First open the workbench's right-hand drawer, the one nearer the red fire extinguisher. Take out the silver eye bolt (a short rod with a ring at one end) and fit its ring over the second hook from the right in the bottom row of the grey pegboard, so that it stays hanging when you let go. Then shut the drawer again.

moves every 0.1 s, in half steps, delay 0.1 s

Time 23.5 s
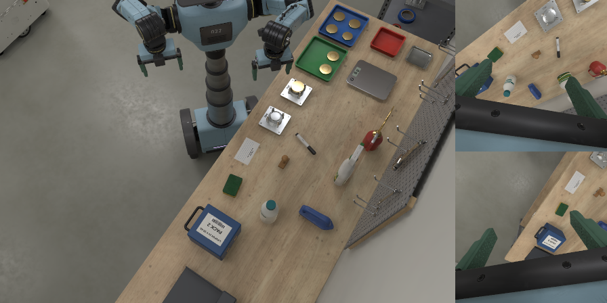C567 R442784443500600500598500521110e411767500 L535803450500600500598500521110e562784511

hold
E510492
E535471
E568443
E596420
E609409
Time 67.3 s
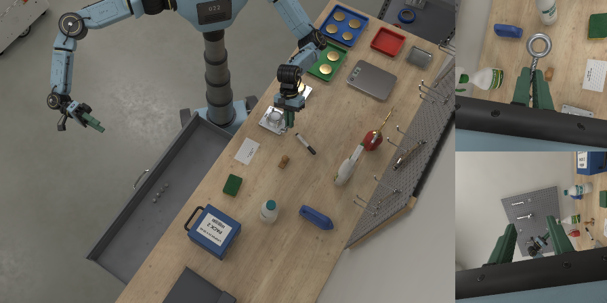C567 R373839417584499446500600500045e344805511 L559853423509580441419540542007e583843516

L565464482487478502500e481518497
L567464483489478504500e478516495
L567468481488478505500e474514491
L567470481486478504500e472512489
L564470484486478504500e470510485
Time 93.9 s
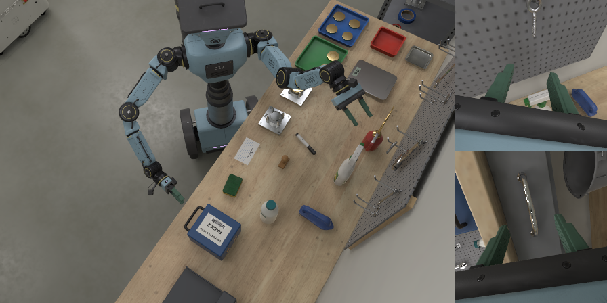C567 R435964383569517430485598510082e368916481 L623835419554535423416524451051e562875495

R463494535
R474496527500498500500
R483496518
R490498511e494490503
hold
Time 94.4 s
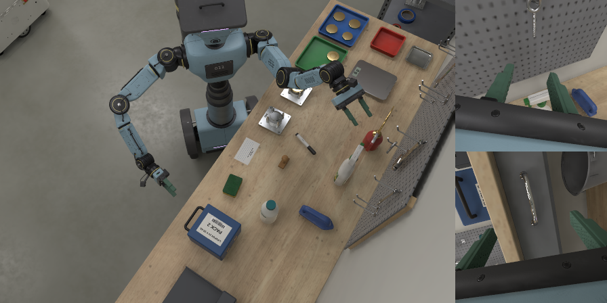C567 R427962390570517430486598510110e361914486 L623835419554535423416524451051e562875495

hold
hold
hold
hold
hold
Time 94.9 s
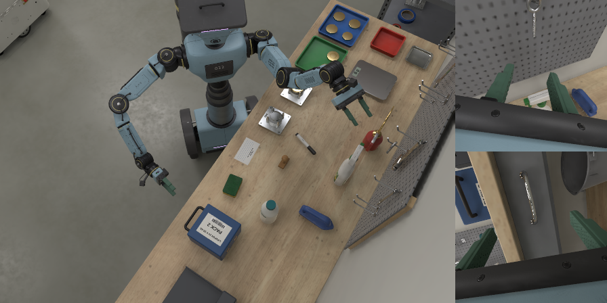C567 R427962391570517431486598510110e361913486 L623835419554535423416524451051e562875495

hold
hold
hold
hold
hold
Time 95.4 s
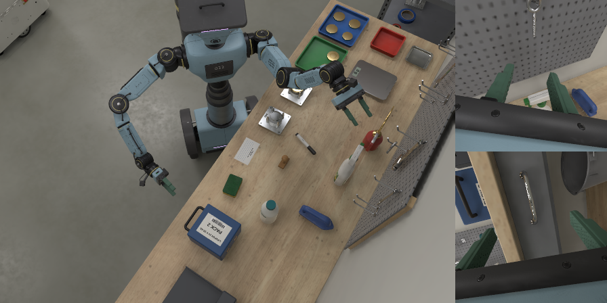C567 R427962391570517431486598510110e362913486 L623835419554535423416524451051e562875495

done
